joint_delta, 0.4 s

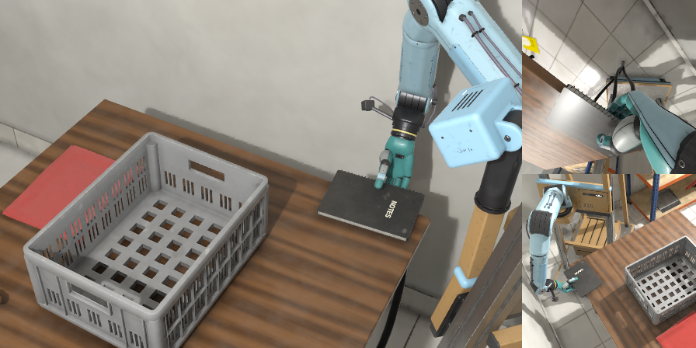R joints -22 58 -19 110 53 64 1, 601 127 743, -75 63 -18, 14 -11 -98, 38, tips 15 21 124, 21 74 125, 4 75 125, -12 77 121, -27 78 109. Torso joints 580. Camera -519 763 1935, 70 -22 -67, -29 -96 2

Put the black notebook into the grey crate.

R501501501499500502499490t500505500i500494500m500493500r500493500l500492500
